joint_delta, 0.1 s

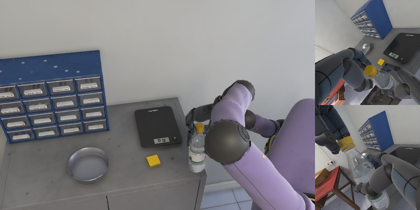R joints 35 14 -44 125 -157 60 -92, 448 62 125, 1 92 -39, 100 -1 0, 51, tips 22 7 106, 26 74 106, 7 74 106. L joints 142 14 -111 112 95 -87 120, 450 67 228, 2 0 -100, -86 -51 -2, 33, tips 9 -16 104, 26 -64 107, 7 -64 107. Torso joints 320. Camera 179 756 997, 40 -62 -68, -83 -55 2

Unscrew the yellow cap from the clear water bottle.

R502498502501503507504485t504552480i500465487m499480495 L487565515543444577346517t507507502i500487499m500493500
